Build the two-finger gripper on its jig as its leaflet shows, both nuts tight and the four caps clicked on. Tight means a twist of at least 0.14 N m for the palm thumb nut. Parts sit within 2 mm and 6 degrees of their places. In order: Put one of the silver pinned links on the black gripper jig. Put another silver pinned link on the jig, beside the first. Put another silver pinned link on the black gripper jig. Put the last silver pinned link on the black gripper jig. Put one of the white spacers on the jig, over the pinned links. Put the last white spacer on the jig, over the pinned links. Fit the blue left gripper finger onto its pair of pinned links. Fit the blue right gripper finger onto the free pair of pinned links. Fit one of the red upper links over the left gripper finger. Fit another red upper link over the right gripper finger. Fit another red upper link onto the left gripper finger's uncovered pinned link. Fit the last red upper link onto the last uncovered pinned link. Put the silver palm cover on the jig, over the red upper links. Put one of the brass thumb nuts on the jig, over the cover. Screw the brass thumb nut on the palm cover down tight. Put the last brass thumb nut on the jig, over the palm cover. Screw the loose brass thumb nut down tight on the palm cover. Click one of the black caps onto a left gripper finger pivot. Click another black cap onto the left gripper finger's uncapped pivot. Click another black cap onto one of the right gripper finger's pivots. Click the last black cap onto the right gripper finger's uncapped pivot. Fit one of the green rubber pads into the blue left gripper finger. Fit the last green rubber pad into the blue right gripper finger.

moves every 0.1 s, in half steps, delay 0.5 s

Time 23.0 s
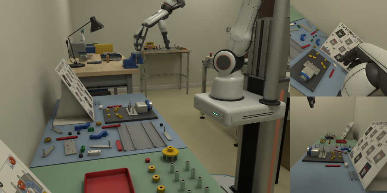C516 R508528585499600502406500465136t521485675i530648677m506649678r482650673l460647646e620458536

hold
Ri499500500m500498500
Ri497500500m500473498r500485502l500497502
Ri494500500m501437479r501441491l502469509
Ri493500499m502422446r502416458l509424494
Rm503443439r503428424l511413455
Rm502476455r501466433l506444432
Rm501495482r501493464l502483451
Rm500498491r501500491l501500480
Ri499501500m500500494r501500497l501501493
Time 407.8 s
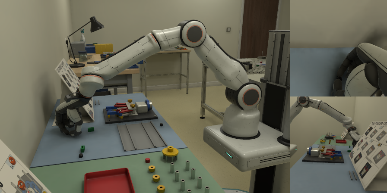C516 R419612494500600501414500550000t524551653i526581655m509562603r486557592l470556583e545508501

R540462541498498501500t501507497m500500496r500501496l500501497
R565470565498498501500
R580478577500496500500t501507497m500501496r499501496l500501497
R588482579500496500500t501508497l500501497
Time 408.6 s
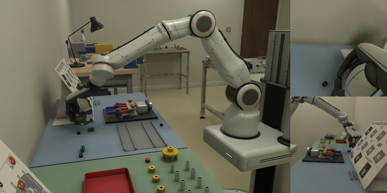C516 R429603505499600500413499548000t525551654i526580656m509561593r487558583l470558575e555500506

R583482559501496497500
R565490542501496497500
R544498529
R526502519
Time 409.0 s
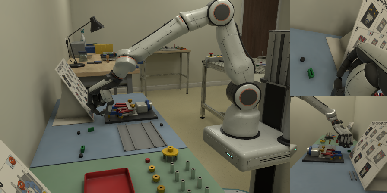C516 R449599522498600499411499545000t525551654i526580657m509563589r486559580l469559573e574490513

R513506509
R504506502t500505498i501494497r499502499
R501504502t500503499i501496498r499501500
Rm500500501
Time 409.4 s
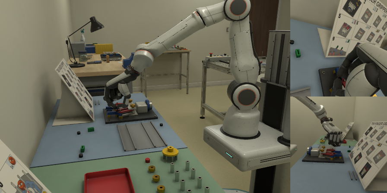C516 R466596534498600499409499542000t525551654i526580657m509564589r486560580l469559573e591485515

Rr500500501l500500501
Rm500499502r500500501
hold
R501502497
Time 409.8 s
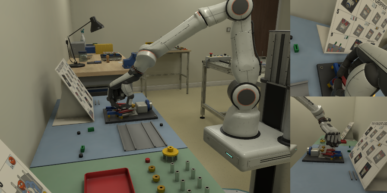C516 R468597536499600499409499543000t524551654i526580657m509564589r486561579l469559573e593485515

R500504496
R500502496
hold
hold
R500502500
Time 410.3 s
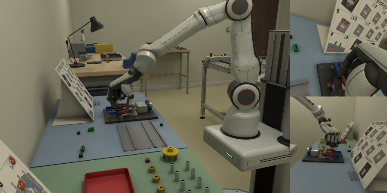C516 R468597536499600499410500543000t524551655i526580657m509563591r486561580l469559573e593485515

hold
R498504501
R498504501
R501502502
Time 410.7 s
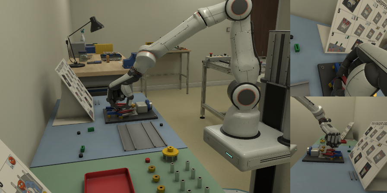C516 R468598535499600499410500543000t524551655i526580657m509563591r486561581l469559573e592485515

R506500501
R504500500
R501498497
R498498497
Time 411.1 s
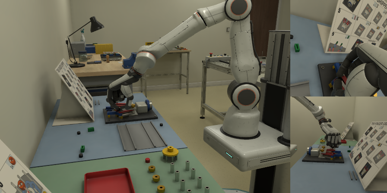C516 R467599535499600499410500543000t524551655i526580657m509563591r486561581l469559573e591485515

R499500498
R500502500
R501504502
hold
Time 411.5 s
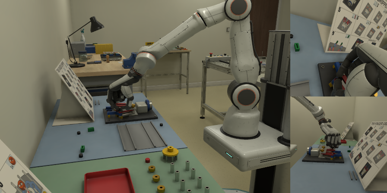C516 R468599535499600499410500543000t524551655i526580657m509563591r486561581l469559573e592485515

hold
hold
R500500500
R503504501
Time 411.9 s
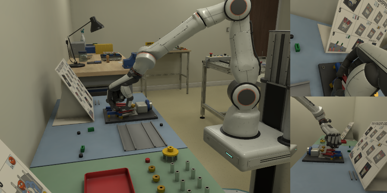C516 R467599535499600499410500543000t524551655i526580657m509563591r486561581l469559573e591485515

R503506501
R501504502
R500500500
R500496500t501505498i501495497m500500499l501500500
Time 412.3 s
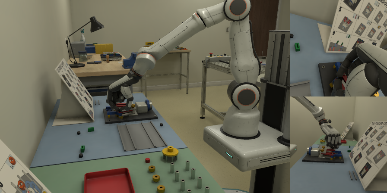C516 R467600535499600499410500543000t524551655i526580656m509563591r486561581l469559573e591485515

R500490500t501504499i501496498m500501499r500500499l501500499
R501488502t501503499l501500500
Rt501504499i500496498r499500500
Rt501503499i500497498
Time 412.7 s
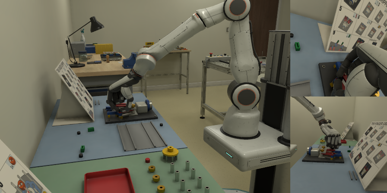C516 R467600535499600499410500543000t524551655i526580656m509563591r486561581l469559573e591485515

Rm500499501r500500501
hold
Rm500500501
R502502499t500501500i500499500m500501500
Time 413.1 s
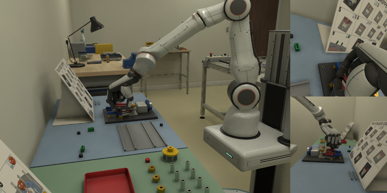C516 R467599535499600499410500543000t525551655i527580656m509564590r486560580l469559573e591485515

Rt500499500i500501500m500501499l499500500
R502490499t500498500l499500500
R502476499t500497500i500502500l500501500
R500474500t500496500i499505500m500499503r500499502l501500502
R500482500i499506500m500499508r500497505l502498504
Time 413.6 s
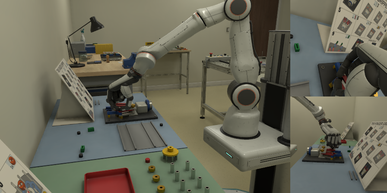C516 R467599535499600499410500543000t525551655i526580656m509564591r486560581l469559573e591485515

Rm500499508r500496506l502495505
R502496499m499500509r500498509l501497507
Rm499500503l500500504
Rm500500503r500501505l500501504
